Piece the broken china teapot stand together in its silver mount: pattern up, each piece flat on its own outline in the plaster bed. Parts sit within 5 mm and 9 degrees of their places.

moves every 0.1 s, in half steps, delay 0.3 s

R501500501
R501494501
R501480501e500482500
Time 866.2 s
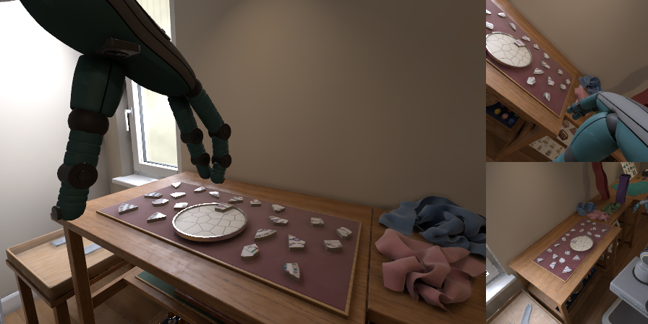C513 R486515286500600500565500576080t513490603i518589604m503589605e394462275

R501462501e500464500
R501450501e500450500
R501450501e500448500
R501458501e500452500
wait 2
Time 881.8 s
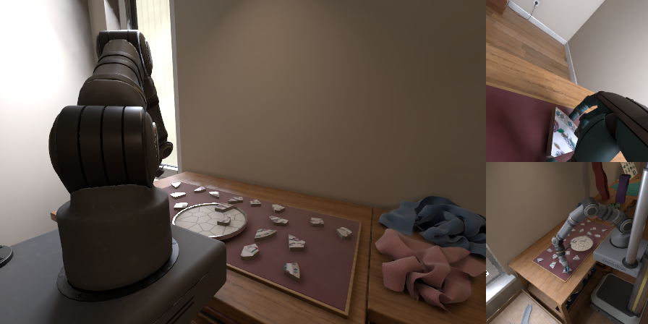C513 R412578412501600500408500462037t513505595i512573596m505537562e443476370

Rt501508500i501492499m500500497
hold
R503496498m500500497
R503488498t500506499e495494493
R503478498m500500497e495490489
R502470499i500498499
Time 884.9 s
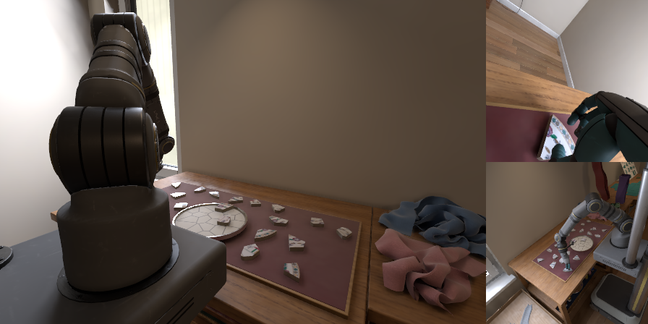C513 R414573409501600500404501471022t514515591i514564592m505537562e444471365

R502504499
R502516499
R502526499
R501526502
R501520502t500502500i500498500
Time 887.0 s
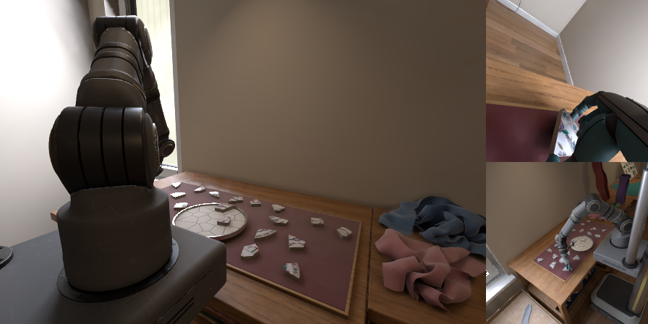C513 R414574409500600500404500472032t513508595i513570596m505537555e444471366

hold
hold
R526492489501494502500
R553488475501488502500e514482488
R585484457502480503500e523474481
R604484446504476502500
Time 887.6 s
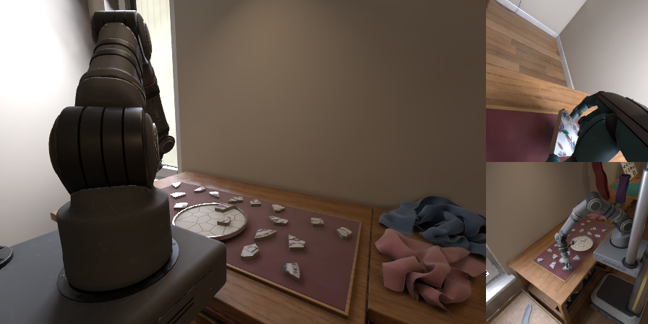C513 R415572409500600500404500471033t513508595i513570596m505538553e445470365

R619486436504472502500t501505500i500495499
R625488434502470503500
R628492432501468502500
R626494436501470502500
R615496441501472502500e529490489
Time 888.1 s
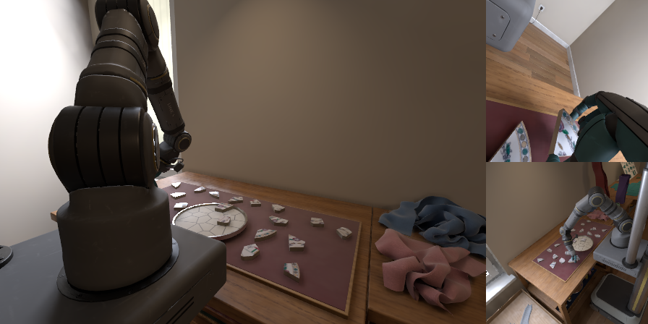C513 R432569400498600503409500458033t513508595i513570596m505538553e451464360

R600498447501476502500
R577506460501480502500
R556514473500486500500e537504504
R532514487500492500500e532504504
Re522502499
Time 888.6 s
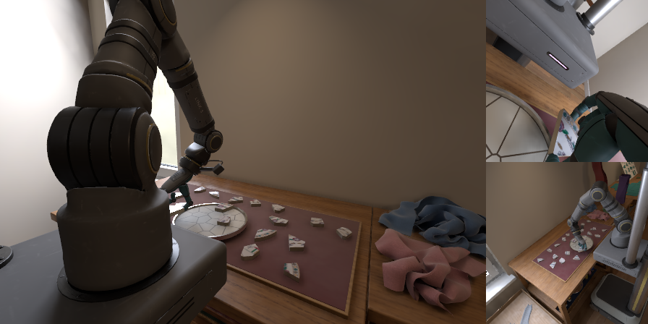C513 R458568386495600504421499439033t513508595i513570596m505538553e459461357

hold
hold
R502498499
R502500499
R504510499503498500500e517502503
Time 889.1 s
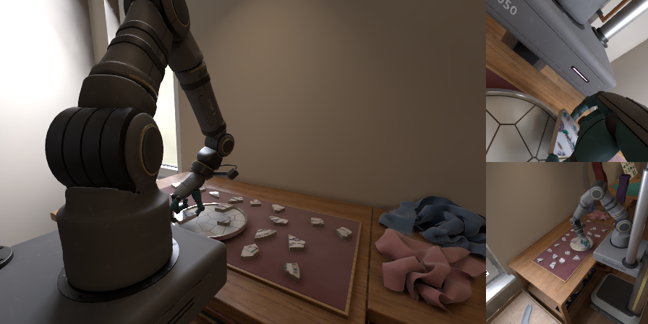C513 R465570383495600504425499434033t513508595i513570596m505538553e464462358

R506518501504496502500e531506505
R507518503500496507500e538514512
R506514501494498512500t500504499i500496499e536520516
R504506502492500510500t500501500i500499500e524516513
R503498500t500500501i500500501
Rt500499502i500501502
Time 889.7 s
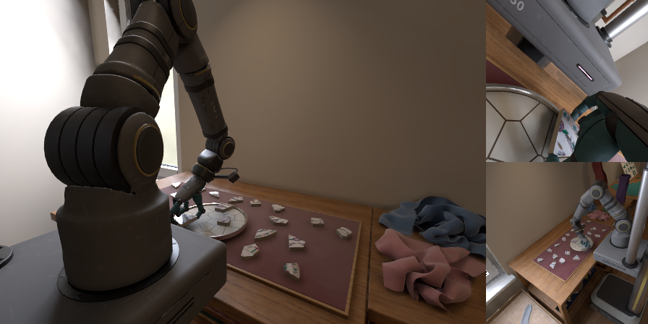C513 R465573383493600505426498433033t513508595i513570596m505538553e468463359

Rt500499503i500502503
hold
Rt500499502
Rt500498501i500501501m500499503
R502496499t500497500i500502500m500500505
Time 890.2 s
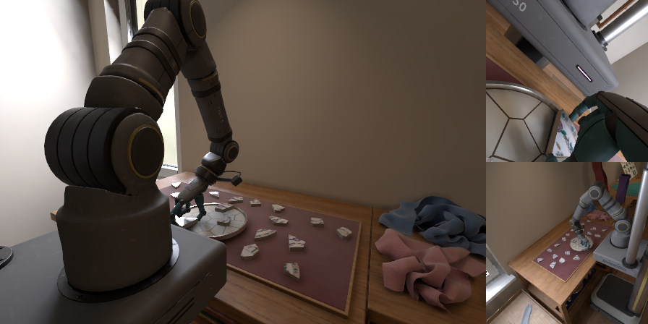C513 R466573383489599502426493433035t513507597i512572598m505538553e471465360

R502478499m500500505
R503462500500502500500t500500497i501500497m500500507
R509462513500516500500t500507492i501493492m500499505
R518476529499534498500t500508495i500494496
R529492548498558497500t500503500i500498500m500499500
R539498563498576497500t500498500i500500498m500500501
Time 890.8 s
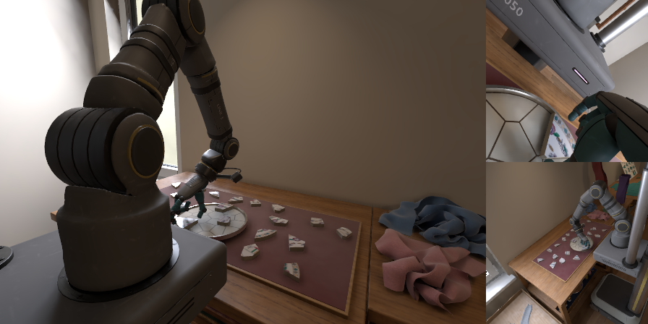C513 R466569383489599502425493434038t513505597i513574598m505537561e471462357

R546504568498586497500t500501497i500498497m500501500
R548504571498590497500t500501496
R548506571498590497500t500503498i500497499
R548506571498590497500t500503499e511506505
R547506574498590497500t500503499i500497499m500499500
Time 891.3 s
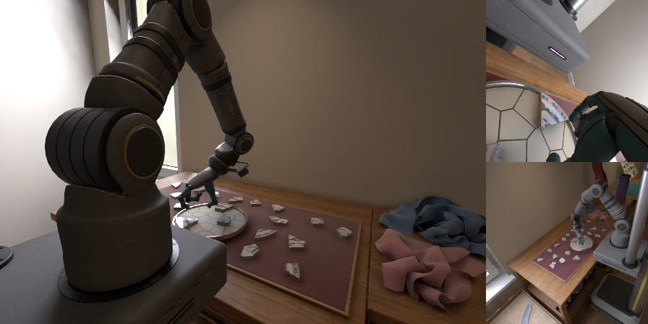C513 R472567393493600504404494471030t513509593i513568593m505536563e474463357

R547506577496590498500t500502500i500499500
R544506577496592498500t500501500i500498500
R543504575497592500500i500500501
R543502575497592500500i500501500
R543502572497590500500i500501500
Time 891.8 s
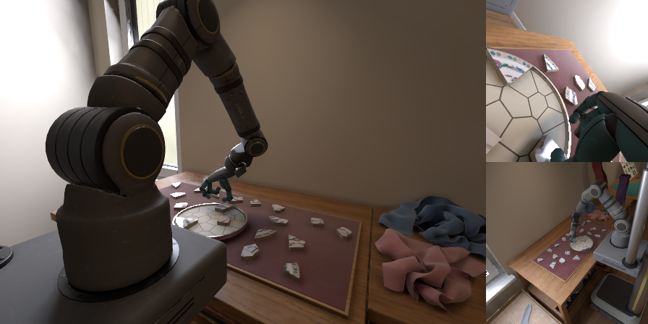C513 R484569412499600504411497545024t513514591i513565591m505536562e477465359

R540500567497582500500
R534502559498572501500
R527516545498556501500e489514520
R517532532498540501500
R510530518500522500500
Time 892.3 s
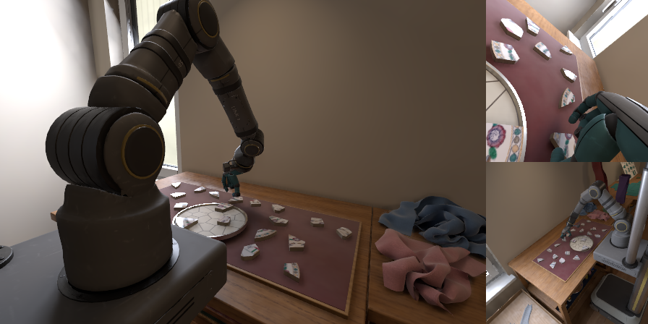C513 R492570426500600501454500589024t513514591i513565592m505536562e476466360

hold
R503504500
hold
hold
R500510500500502500500
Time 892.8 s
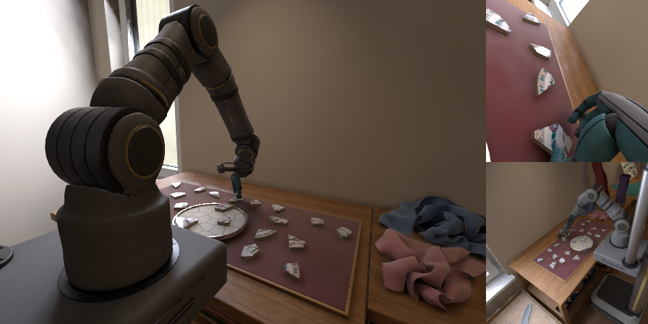C513 R496574433499600500481500598024t513514591i513565592m505536562e476469364

R500520500
R501524502
R503522500t500502500i500497500
R502516499i500498499
R502510499i500498500
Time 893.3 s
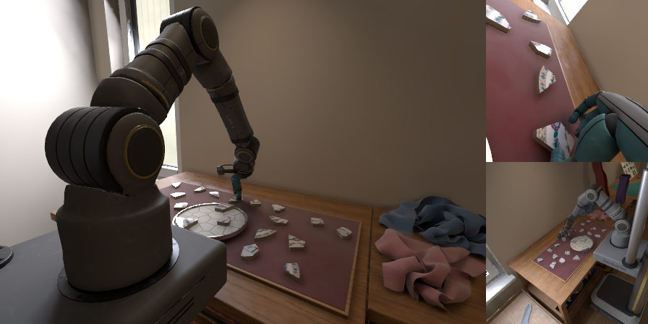C513 R496576433500600500482500598024t513514591i513565592m505536562e476470364

Ri500498500
Rt500503499i500496499m500500498
Rt500499500i500499500m500501500
Rt500501500i500498500m500500501
Rm500500501
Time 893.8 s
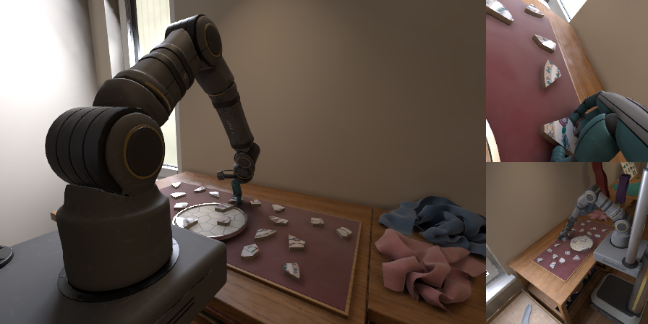C513 R496579433500600500482500598021t513516591i514563591m505536562e478472366

Rt501504499i501496499m500500499
Rt501505499i501495499m500500497
Rt501503499i501497499
R500494500t500505499i500496499m500500497
R502486499i500495499m500500497
R502476499
R502470499m500500497
R502470499
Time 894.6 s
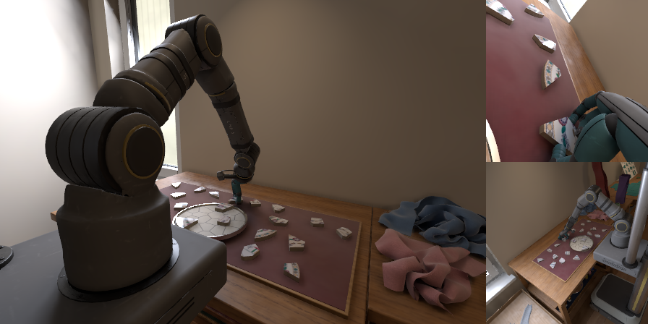C513 R496579433500600500482500598017t514518590i514560591m505537559e478472366

R502474499i501494498m500500498
Rt501505499m500500498
R499492498
Rm500501498
R500498500
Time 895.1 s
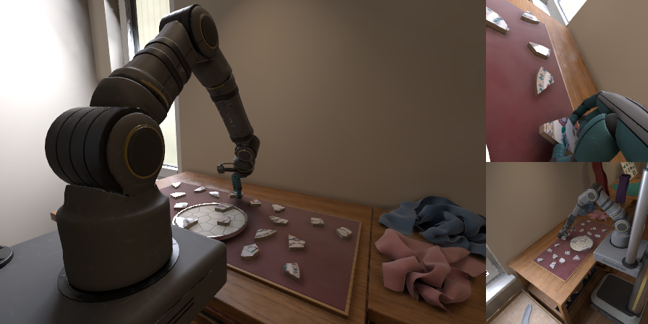C513 R496574433500600500482500598017t513519590i514560592m505537555e476469363

hold
R499498496500498500500t500506498i501494498
R494490475500484500500
R489484446500468500500
R485484413500450500500i501493498
R481490386500434500500
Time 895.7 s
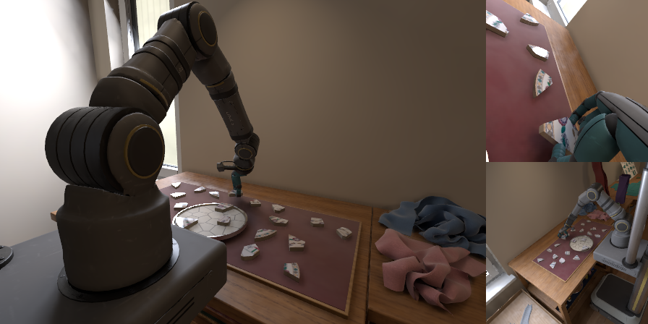C513 R496573433500600500482500598017t514518591i514559592m505538553e476468363

R481492372500424500500
R477494367498422501500
R476498365498422501500
R473502365497422502500e501486477
R476504375497426502500e498490484
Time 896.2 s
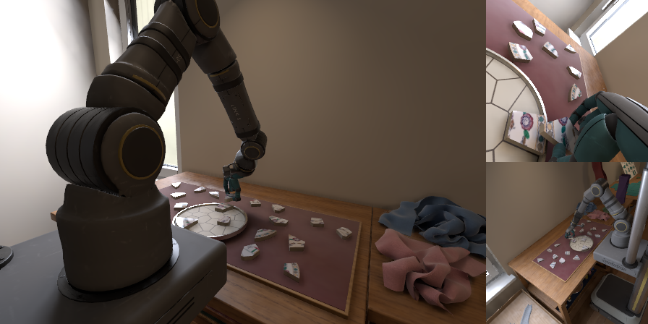C513 R492570414501600501446500584017t514519590i514559592m505538553e477463355

R479504390497436502500
R485506415497450502500
R490508441498464501500
R494506467498480501500
hold
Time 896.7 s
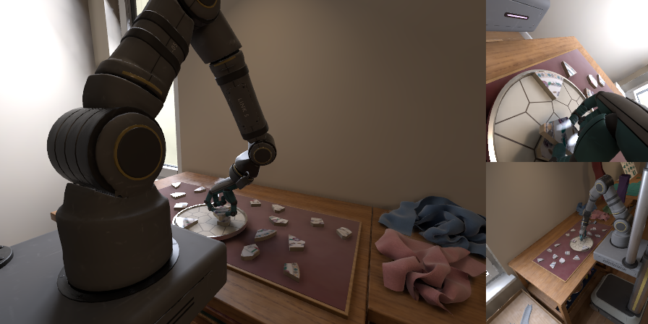C513 R486570384500600500408500538017t514519590i514559592m505538553e478459349

hold
R502500499
hold
hold
hold
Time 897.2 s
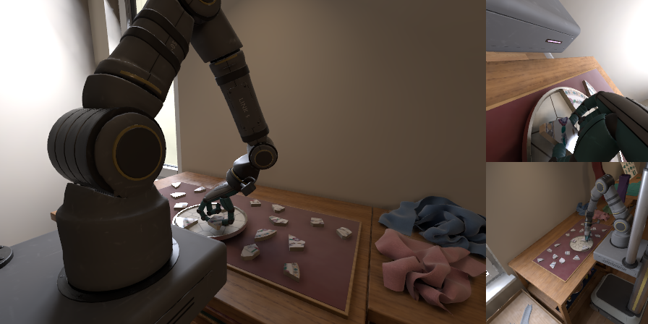C513 R485572378499600499404499527017t514519590i514559592m505538553e478459349

R500510500
R501518502501500502500
R504516502
R507510503
R506508501
R506510501
R503510500
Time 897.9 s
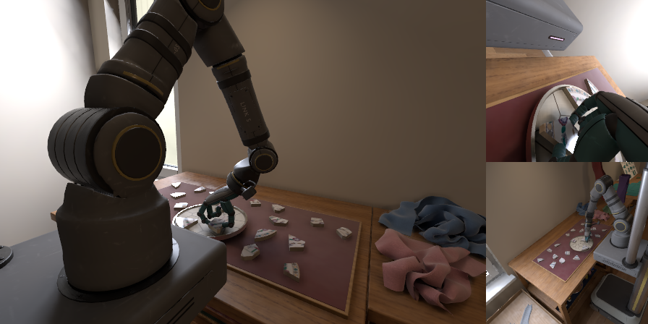C513 R485574378499600500404499527017t514519590i514559592m505538553e480461351

Rt499504499i501495498
Rt500501500i500498500
Rt500499500i500501500
R501498502t500498500i500501500
Rt500498500i500502500
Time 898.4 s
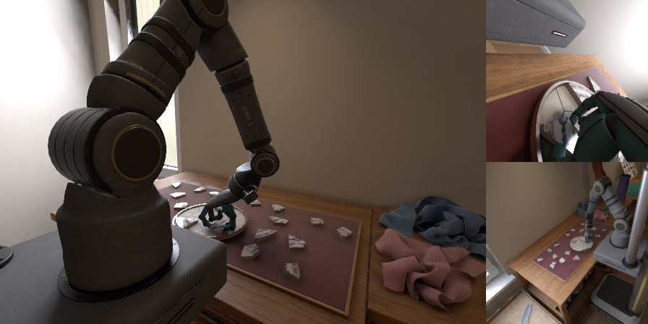C513 R486576378499600500404499527017t514519591i514559592m505538553e481462352

Rt500497500i500502500
Rt500496500i500504500
Rt500497500m500499502
R502494499t500499500m500500505
R503470498m500499506
R503446498m500499506
